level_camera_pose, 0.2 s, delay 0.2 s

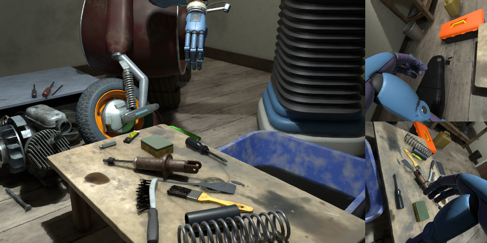R 52 276 1203, 1 100 1, -15 1 -99, 105, tips 15 -18 142, 23 102 142, 6 102 142, -10 102 137. L 484 117 788, 0 100 0, 10 0 99, 116, tips 15 27 139, 23 -111 142, 6 -111 142, -11 -112 137. Camera 770, 0 38 93, 100 1 0
R513569551501600501485501401105t500500500i500500500m500500500r500500500 L621529447500600500510500599116t500500500i500500500m500500500r500500500

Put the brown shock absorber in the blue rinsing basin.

R503579530500600500478500402100i500499501m500499500r500499500
